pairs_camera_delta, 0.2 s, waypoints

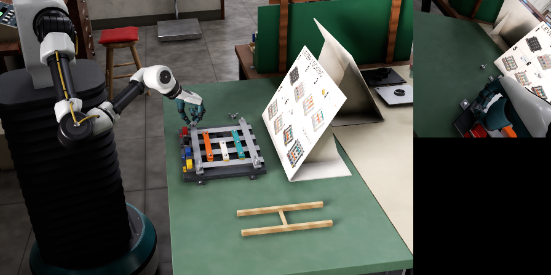R -55 -62 1718, 6 86 51, 90 -27 35, 12, tips 15 35 123, 23 62 124, 6 62 125, -10 40 65, -21 39 59. Base. Camera 877, -5 -86 -51

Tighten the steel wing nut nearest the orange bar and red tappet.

position x=+0 y=+0 z=+0 rotation rx=+0.1 ry=+9.5 rz=+5.5 grip=-12 thumb thumb_x=+0 thumb_y=+5 thumb_z=-1 index index_x=+0 index_y=-1 index_z=+0 middle middle_x=+0 middle_y=-3 middle_z=-1 ring ring_x=+0 ring_y=+0 ring_z=-3 little little_x=+1 little_y=+0 little_z=-2 | base forward=+0 left=+0 turn_left=+0.0
